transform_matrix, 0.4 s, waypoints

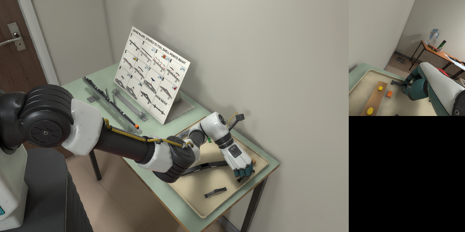R 106 -734 26, -14 -27 -95, -93 -29 22, 0, tips 15 38 124, 16 56 125, 7 44 70, -10 40 63, -21 39 56. Base. Camera -462 -330 916, 71 -17 -68, -23 -97 0
matrix: 0.335 -0.932 -0.142 0.106 -0.918 -0.289 -0.270 -0.734 0.211 0.221 -0.952 0.026; gripper: 0.000; thumb: 0.015 0.038 0.124; index: 0.016 0.056 0.125; middle: 0.007 0.044 0.070; ring: -0.010 0.040 0.063; little: -0.021 0.039 0.056
base: 0.000 0.000 0.000

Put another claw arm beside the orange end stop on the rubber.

matrix: 0.335 -0.932 -0.141 0.106 -0.918 -0.289 -0.270 -0.733 0.211 0.220 -0.952 0.041; thumb: 0.016 0.048 0.120; index: 0.017 0.046 0.122; middle: 0.007 0.044 0.065; ring: -0.010 0.040 0.058; little: -0.021 0.040 0.053
